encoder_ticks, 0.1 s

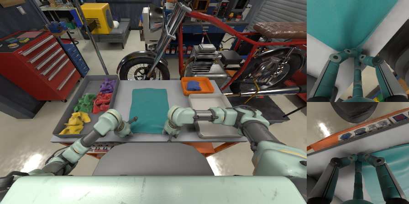R joints 56 33 -89 125 89 -109 84, 341 -101 901, 4 4 -100, 74 68 5, 1, tips 0 -9 147, 8 4 144, -5 5 144. L joints 16 31 -38 131 90 -138 172, 339 156 899, 12 -12 -99, -45 -89 6, 0, tips 0 3 144, 14 -2 146, -4 -3 145. Torso joints 504. Base. Head 0 52. Camera 100 0 1532, 61 0 -79, 0 -100 0
2682,2420,1036,3465,3060,806,3000,1,0,-9,147,8,4,144,-5,5,144,2230,2402,1612,3533,3073,476,4008,0,0,3,144,14,-2,146,-4,-3,145,504,0,0,2048,2048,2639

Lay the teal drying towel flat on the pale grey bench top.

2680,2420,1035,3464,3057,807,2998,16,0,13,133,-16,-9,127,15,-9,127,2235,2403,1604,3534,3075,470,4018,16,0,-12,134,-14,8,127,18,10,127,503,0,0,2048,2047,2639
